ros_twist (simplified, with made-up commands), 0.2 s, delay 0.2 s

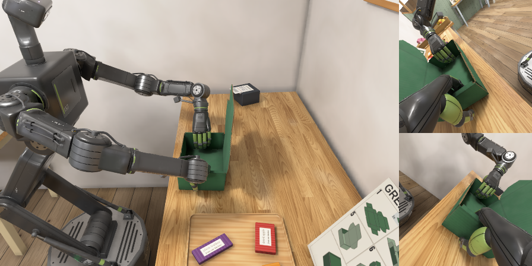R 565 -188 820, 0 12 -99, 0 99 12, 13, tips 14 34 123, 21 62 125, 4 62 125, -13 62 121, -27 65 109. L 569 65 835, 0 5 -100, 1 100 5, 36, tips 15 -22 125, 21 -72 126, 4 -73 125, -12 -73 122, -28 -75 109. Base. Camera 631 -943 1543, -5 84 -55, 100 2 -5

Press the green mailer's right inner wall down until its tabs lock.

right_twist: {linear: {x: 0.000, y: 0.000, z: 0.000}, angular: {x: 0.00, y: 0.00, z: 0.00}}
right_gripper: {position: 0.036}
right_thumb: {thumb_x: -0.004, thumb_y: 0.009, thumb_z: 0.002}
right_index: {index_x: 0.000, index_y: -0.014, index_z: 0.006}
right_middle: {middle_x: 0.000, middle_y: 0.008, middle_z: 0.006}
right_ring: {ring_x: 0.000, ring_y: 0.000, ring_z: 0.000}
right_little: {little_x: -0.005, little_y: 0.002, little_z: 0.000}
left_twist: {linear: {x: 0.000, y: 0.000, z: 0.000}, angular: {x: 0.00, y: 0.00, z: 0.00}}
left_gripper: {position: 0.036}
left_thumb: {thumb_x: 0.000, thumb_y: 0.000, thumb_z: 0.000}
left_index: {index_x: 0.000, index_y: 0.000, index_z: 0.000}
left_middle: {middle_x: 0.000, middle_y: 0.000, middle_z: 0.000}
left_ring: {ring_x: 0.000, ring_y: 0.000, ring_z: 0.000}
left_little: {little_x: 0.000, little_y: 0.000, little_z: 0.000}
cmd_vel: {linear: {x: 0.000, y: 0.000}, angular: {z: 0.00}}
